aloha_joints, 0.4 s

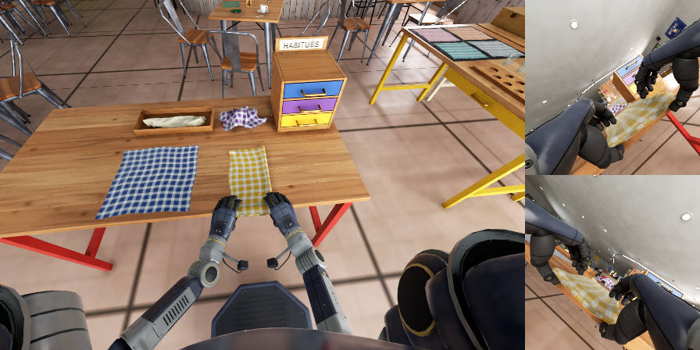R joints 25 -27 -21 88 -54 31 37, 424 -63 7, 72 27 -64, 60 23 77, 49, tips 15 17 125, 21 79 125, 4 83 125, -13 79 122, -27 81 110. L joints -57 -25 16 88 50 29 -38, 426 56 7, 72 -26 -64, -61 22 -77, 39, tips 16 -22 124, 21 -75 125, 4 -79 125, -13 -77 122, -28 -83 109. Torso joints 591. Base. Head -6 54. Camera 103 -7 662, 58 -6 -81, -10 -100 0
[-1.001, -0.429, 0.283, 1.532, 0.874, 0.514, -0.660, 0.41, 0.016, -0.022, 0.124, 0.021, -0.075, 0.125, 0.004, -0.079, 0.125, -0.013, -0.077, 0.122, -0.028, -0.083, 0.109, 0.430, -0.479, -0.373, 1.538, -0.943, 0.549, 0.653, 0.51, 0.015, 0.017, 0.125, 0.021, 0.079, 0.125, 0.004, 0.083, 0.125, -0.013, 0.079, 0.122, -0.027, 0.081, 0.110, 0.591, 0.000, 0.000, 0.000, -0.098, 0.949]

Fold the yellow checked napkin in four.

[-0.987, -0.448, 0.262, 1.556, 0.890, 0.516, -0.680, 0.40, 0.015, -0.018, 0.125, 0.021, -0.071, 0.126, 0.004, -0.072, 0.126, -0.013, -0.070, 0.122, -0.028, -0.074, 0.109, 0.413, -0.508, -0.347, 1.567, -0.952, 0.557, 0.661, 0.37, 0.015, 0.023, 0.124, 0.021, 0.072, 0.125, 0.004, 0.071, 0.125, -0.013, 0.070, 0.122, -0.027, 0.075, 0.110, 0.591, 0.000, 0.000, 0.000, -0.097, 0.949]
